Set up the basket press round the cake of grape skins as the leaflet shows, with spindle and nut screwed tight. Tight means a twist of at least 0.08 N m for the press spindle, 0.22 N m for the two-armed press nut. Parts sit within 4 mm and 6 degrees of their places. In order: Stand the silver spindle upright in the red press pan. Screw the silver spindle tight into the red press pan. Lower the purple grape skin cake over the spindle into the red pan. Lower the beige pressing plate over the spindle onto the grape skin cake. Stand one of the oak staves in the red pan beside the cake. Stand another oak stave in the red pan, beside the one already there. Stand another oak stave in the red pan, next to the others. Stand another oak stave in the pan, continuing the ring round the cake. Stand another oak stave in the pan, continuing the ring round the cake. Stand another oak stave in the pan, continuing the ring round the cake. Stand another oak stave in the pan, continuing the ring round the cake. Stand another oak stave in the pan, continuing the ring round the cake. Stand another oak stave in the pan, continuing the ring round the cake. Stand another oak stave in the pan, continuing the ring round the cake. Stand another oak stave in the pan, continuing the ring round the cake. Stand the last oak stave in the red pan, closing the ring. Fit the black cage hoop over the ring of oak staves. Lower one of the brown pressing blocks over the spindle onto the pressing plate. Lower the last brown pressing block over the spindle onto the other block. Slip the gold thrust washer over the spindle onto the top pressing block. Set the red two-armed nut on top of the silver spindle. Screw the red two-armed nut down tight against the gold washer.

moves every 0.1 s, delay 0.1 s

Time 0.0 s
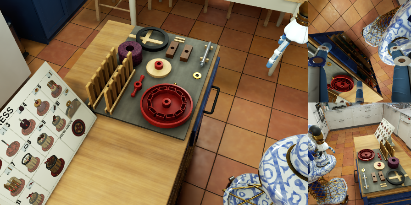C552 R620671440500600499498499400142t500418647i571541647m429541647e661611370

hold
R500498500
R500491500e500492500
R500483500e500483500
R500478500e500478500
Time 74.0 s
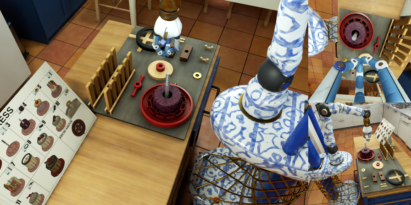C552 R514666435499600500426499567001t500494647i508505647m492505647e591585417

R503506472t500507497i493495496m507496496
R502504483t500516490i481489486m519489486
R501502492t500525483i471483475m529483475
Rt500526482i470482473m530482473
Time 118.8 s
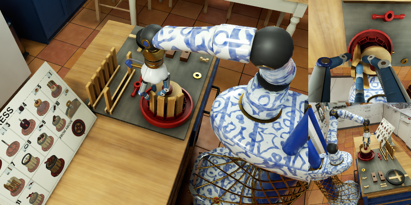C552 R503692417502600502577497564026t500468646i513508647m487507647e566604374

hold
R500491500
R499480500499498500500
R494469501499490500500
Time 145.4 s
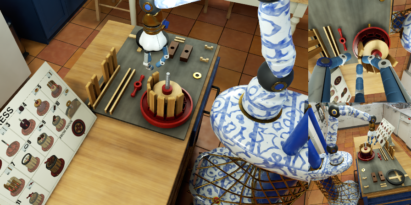C552 R499678441503600497536497407026t500468646i513508646m487508646e570590418

R465503515502550499500
R465504515502551500500
R465504515501551501500
R465504515501551501500e466522497
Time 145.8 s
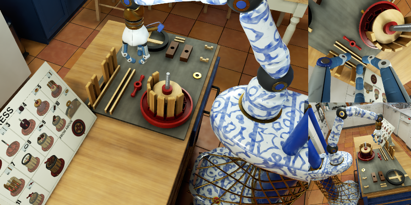C552 R483679447502600498461499408026t500468646i513508646m487508646e555598418

R466504515501551501500e466525497
R465505514501551501500
R465506515501551501500
R464508516501552501500
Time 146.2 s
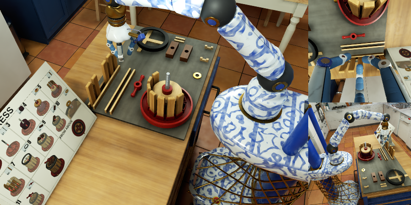C552 R468681454501600500408501461026t500468646i513508646m487508646e540611418

R461513517500550502500
R460518518500545502500
R469518515500533502500
R479514510500521502500
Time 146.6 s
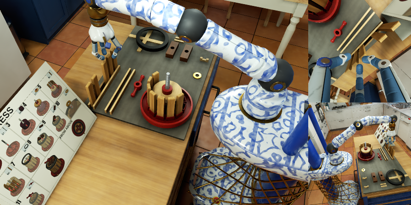C552 R452688460500600501403500525026t500468646i513508646m487508646e527632428

R490506505500510502500
hold
hold
hold
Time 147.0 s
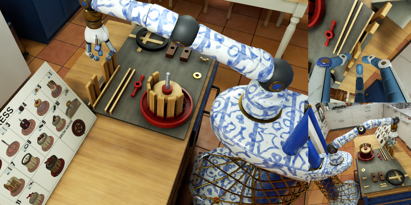C552 R449689461499600501406498534026t500468646i513508646m487508646e525636431

R500508500500500500500
R500516500
R500518500
R500516500499500500500
